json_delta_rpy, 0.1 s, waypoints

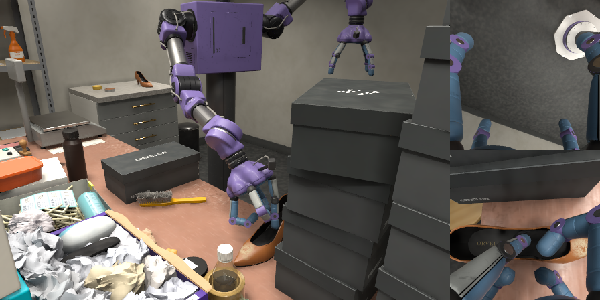R 869 -285 814, 54 27 -80, -34 -79 -51, 14, tips 0 0 179, 34 0 132, 0 34 132, -34 0 132. L 444 406 1140, 0 0 -100, 0 -100 0, 195, tips 0 110 179, 110 0 179, 0 -110 179, -110 0 179. Camera 1465 -742 1297, -83 43 -35, 46 89 0

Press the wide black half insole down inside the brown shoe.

{"right": {"position": {"x": -1.8, "y": 2.2, "z": -15.0}, "rotation": {"roll": 0.2, "pitch": 0.0, "yaw": -0.4}, "index": {"index_x": -1.1, "index_y": -0.3, "index_z": 0.9}, "middle": {"middle_x": 0.0, "middle_y": 0.4, "middle_z": 0.3}, "ring": {"ring_x": 0.8, "ring_y": 0.7, "ring_z": 0.4}}, "left": {"position": {"x": 0.0, "y": -0.1, "z": 0.0}, "rotation": {"roll": -0.1, "pitch": 0.0, "yaw": 0.0}}}
